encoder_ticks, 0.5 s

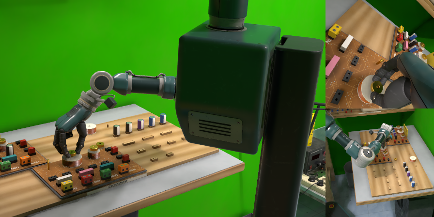R joints 25 49 -33 98 71 -61 -28, 522 -198 60, 0 0 -100, 62 78 0, 17, tips 14 29 124, 24 61 126, 6 61 125, -10 41 58, -21 41 53. Torso joints 785. Base. Camera -150 931 705, 31 -88 -36, -94 -35 4
2338,2609,1677,3161,2851,1355,1725,17,14,29,124,24,61,126,6,61,125,-10,41,58,-21,41,53,785,0,0,2048

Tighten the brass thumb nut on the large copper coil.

2213,2444,1774,3318,2225,1152,2498,2,18,47,119,22,49,122,6,53,121,-10,43,56,-21,42,51,786,0,0,2048
